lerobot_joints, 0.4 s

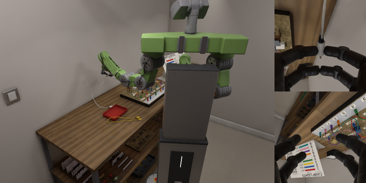R joints -26 -15 56 93 34 -122 -37, 528 -14 253, 56 12 -82, -21 98 0, 61, tips 18 -41 147, 18 36 147, -18 36 146, -18 -36 147. L joints 49 21 44 52 62 -113 -118, 562 592 247, 57 1 -82, 30 93 22, 7, tips 19 12 130, 18 -11 130, -18 -8 128, -18 7 128. Torso joints 818. Base. Camera -1040 197 921, 88 8 -47, 8 -100 0
{"right_j1.pos": -26.3, "right_j2.pos": -15.3, "right_j3.pos": 55.6, "right_j4.pos": 92.6, "right_j5.pos": 33.9, "right_j6.pos": -122.0, "right_j7.pos": -37.4, "right_grip.pos": 48, "right_thumb_x.pos": 18.5, "right_thumb_y.pos": -41.2, "right_thumb_z.pos": 146.7, "right_index_x.pos": 18.4, "right_index_y.pos": 35.5, "right_index_z.pos": 146.5, "right_middle_x.pos": -18.4, "right_middle_y.pos": 35.6, "right_middle_z.pos": 146.5, "right_ring_x.pos": -18.4, "right_ring_y.pos": -35.6, "right_ring_z.pos": 146.5, "left_j1.pos": 49.2, "left_j2.pos": 21.1, "left_j3.pos": 44.1, "left_j4.pos": 51.9, "left_j5.pos": 62.1, "left_j6.pos": -112.6, "left_j7.pos": -117.5, "left_grip.pos": 5, "left_thumb_x.pos": 18.5, "left_thumb_y.pos": 11.9, "left_thumb_z.pos": 130.3, "left_index_x.pos": 18.4, "left_index_y.pos": -10.9, "left_index_z.pos": 129.6, "left_middle_x.pos": -18.4, "left_middle_y.pos": -7.6, "left_middle_z.pos": 127.8, "left_ring_x.pos": -18.4, "left_ring_y.pos": 7.4, "left_ring_z.pos": 127.8, "t1.pos": 818.4, "forward.pos": 0.0, "left.pos": 0.0, "turn_left.pos": 0.0}

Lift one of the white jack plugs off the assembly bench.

{"right_j1.pos": -26.3, "right_j2.pos": -15.3, "right_j3.pos": 55.6, "right_j4.pos": 92.7, "right_j5.pos": 33.9, "right_j6.pos": -122.0, "right_j7.pos": -37.4, "right_grip.pos": 47, "right_thumb_x.pos": 18.5, "right_thumb_y.pos": -38.5, "right_thumb_z.pos": 146.7, "right_index_x.pos": 18.4, "right_index_y.pos": 38.2, "right_index_z.pos": 146.4, "right_middle_x.pos": -18.4, "right_middle_y.pos": 38.2, "right_middle_z.pos": 146.4, "right_ring_x.pos": -18.4, "right_ring_y.pos": -38.3, "right_ring_z.pos": 146.4, "left_j1.pos": 44.8, "left_j2.pos": 25.0, "left_j3.pos": 47.1, "left_j4.pos": 52.8, "left_j5.pos": 62.8, "left_j6.pos": -111.1, "left_j7.pos": -115.3, "left_grip.pos": 0, "left_thumb_x.pos": 18.5, "left_thumb_y.pos": 9.3, "left_thumb_z.pos": 129.0, "left_index_x.pos": 18.4, "left_index_y.pos": -5.9, "left_index_z.pos": 126.6, "left_middle_x.pos": -18.4, "left_middle_y.pos": -7.4, "left_middle_z.pos": 127.4, "left_ring_x.pos": -18.4, "left_ring_y.pos": 7.2, "left_ring_z.pos": 127.5, "t1.pos": 818.4, "forward.pos": 0.0, "left.pos": 0.0, "turn_left.pos": 0.0}
